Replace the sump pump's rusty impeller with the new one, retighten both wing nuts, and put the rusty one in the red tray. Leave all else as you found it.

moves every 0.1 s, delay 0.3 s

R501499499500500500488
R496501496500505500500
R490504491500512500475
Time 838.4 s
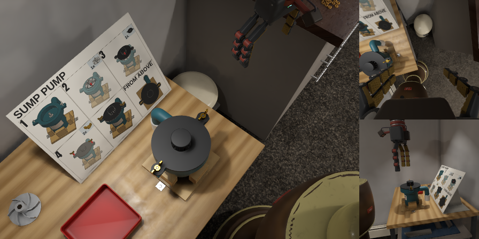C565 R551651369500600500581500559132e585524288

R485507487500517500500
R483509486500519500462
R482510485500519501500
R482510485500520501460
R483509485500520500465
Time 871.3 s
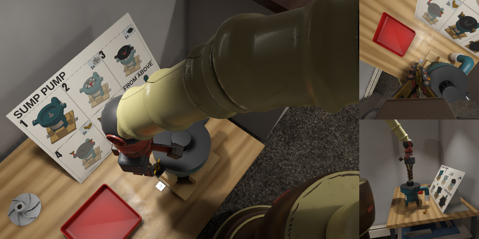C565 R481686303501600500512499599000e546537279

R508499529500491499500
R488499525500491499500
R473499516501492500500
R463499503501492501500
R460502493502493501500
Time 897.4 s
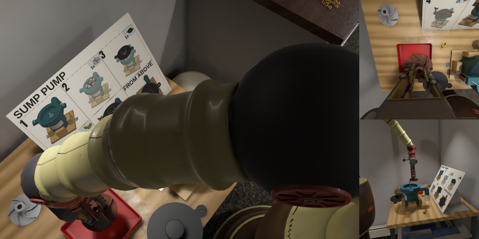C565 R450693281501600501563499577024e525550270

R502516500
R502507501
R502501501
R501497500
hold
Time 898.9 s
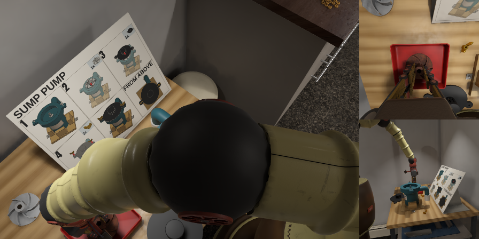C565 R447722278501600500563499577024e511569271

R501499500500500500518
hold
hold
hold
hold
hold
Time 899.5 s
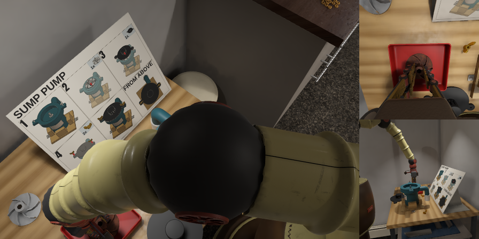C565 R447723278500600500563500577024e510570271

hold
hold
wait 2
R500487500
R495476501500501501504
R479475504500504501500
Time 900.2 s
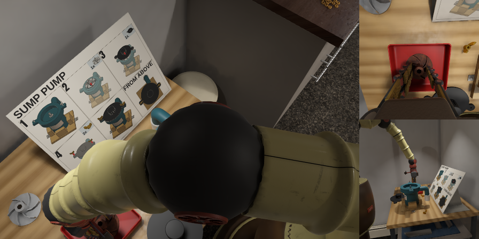C565 R447724278501600500563500577042e510570271

R463482507500507500500
R449488510500508499500
R446491511500508500500
R447492512500508501500
R449492512500508501500
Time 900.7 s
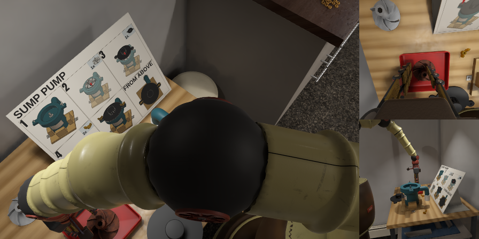C565 R436715281500600500568500573046e509569271

R450493511500508501500
R451495510500507501500
R456497508500506501500
R464500506500506501500
R474503505501505502500
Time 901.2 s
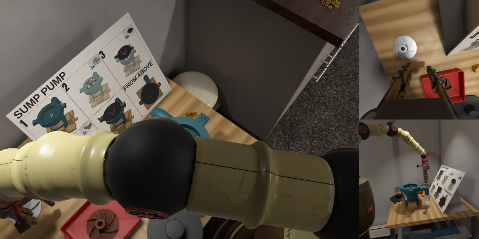C565 R407712287501600500578499562046e497585274

R483504504501503502500
R492502501
hold
R502498500500500501500
hold
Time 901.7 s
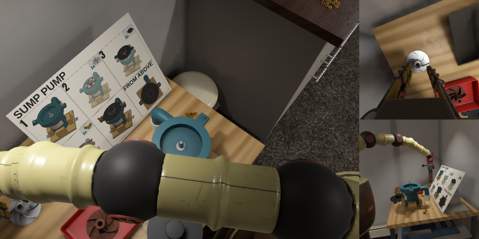C565 R391714290501600500583499555046e489605276

R502498500
hold
R501502500500502500497
R500508500500504500507
R500515500500504500500
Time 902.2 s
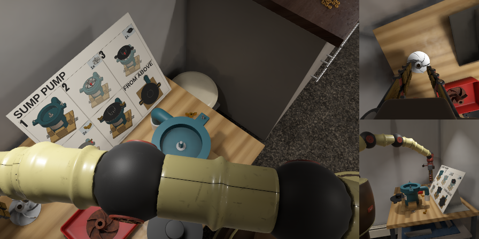C565 R390714290500600500583500555046e489606276

R501518500500503501500
R502516500
R503512500
R503506499
R503502499
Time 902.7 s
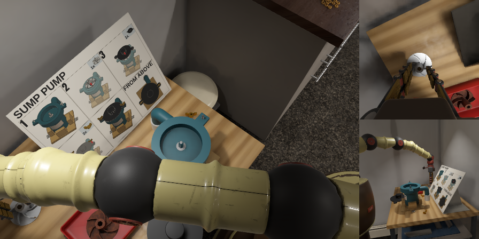C565 R389721290500600500586500551043e487612276

hold
R502498500
R502497500500500500467
hold
hold
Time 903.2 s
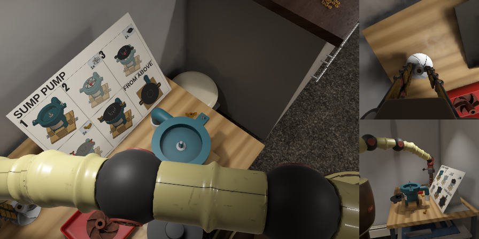C565 R390725290500600500586500551043e487614276

hold
hold
hold
hold
hold
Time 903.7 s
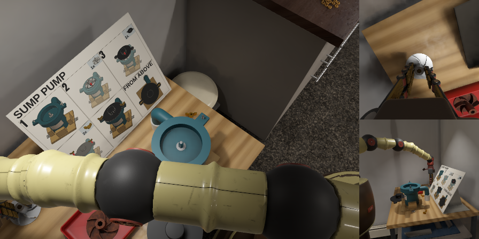C565 R390724290500600500586500551028e487615276

hold
hold
hold
hold
R502489500
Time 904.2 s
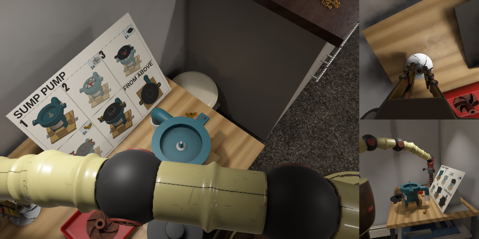C565 R390724290500600500586500551024e487615276

R502481500
R501477500
R503480500
R503488500
hold
hold
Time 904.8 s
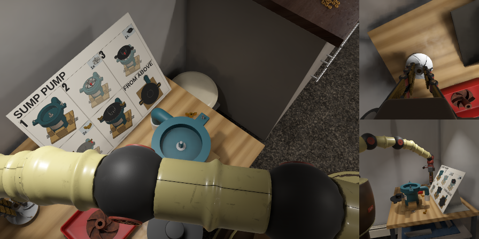C565 R390719290500600500586500551024e488611276

hold
R511488502500499500500
R523480506500498500500
R535473511500496501500
R544472513500495500500
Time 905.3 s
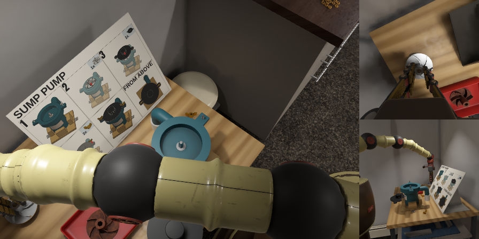C565 R390718290500600500586500551024e488609276

R549472514500494499500
R550473514500493498500
R551475515500492498500
R551476515500492499500
R551475515500492499500
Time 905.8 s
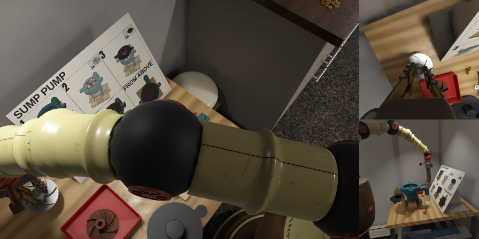C565 R410705297499600500581501558024e499583279

R550474515500492499500
R550474515500492499500
R551476515500492498500
R551476516500493498500
R550476516500494499500
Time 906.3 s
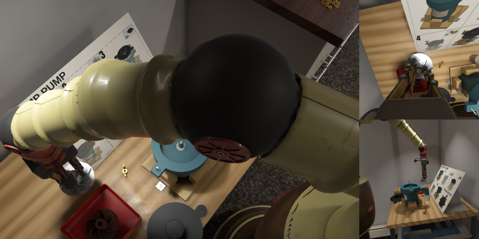C565 R436693305499600500572501569024e516560282

R551476515500495499500
R552477515500496499500
R553479515
R553480515
R554482516
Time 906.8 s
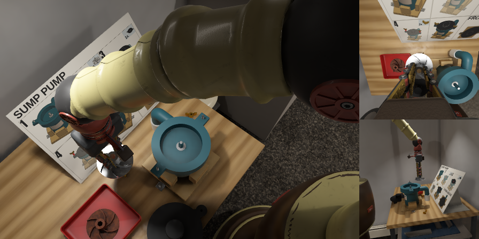C565 R463682313499600500564501577024e536544284

R554485517
R550492517
R543499515
R530507510
R518512505
